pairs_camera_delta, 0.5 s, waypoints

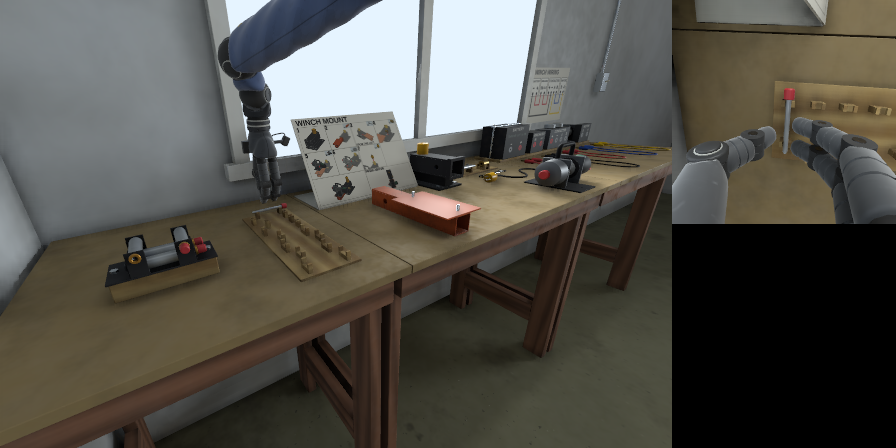R -202 -89 881, 0 90 44, 52 38 -76, 18, tips 0 -21 177, 15 19 178, -15 20 178. Camera 311, -5 -93 -37

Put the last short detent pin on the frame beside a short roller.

position x=+2 y=+31 z=+12 grip=-1 thumb thumb_x=+0 thumb_y=+0 thumb_z=+0 index index_x=+0 index_y=+0 index_z=+0 middle middle_x=+0 middle_y=+0 middle_z=+0
